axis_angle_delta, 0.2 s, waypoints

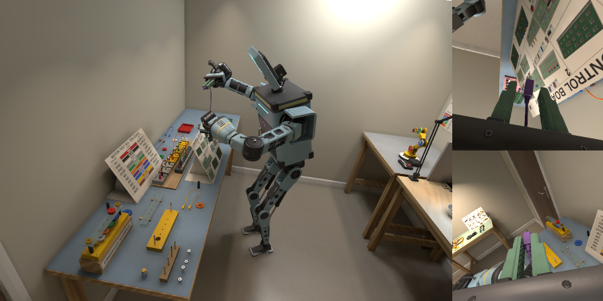R 516 75 623, 62 75 -24, 71 -67 -23, 11. L 470 22 299, -18 -58 -79, 94 -33 3, 32. Base. Camera 758 1384 995, -24 -83 -49, -97 24 8

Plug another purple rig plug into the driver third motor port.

right gripper: 0.0
left position: -0.1 -0.1 -0.2; rotation: -0.92 -0.39 0.04 0.4
base: 0.0 0.0 0.0
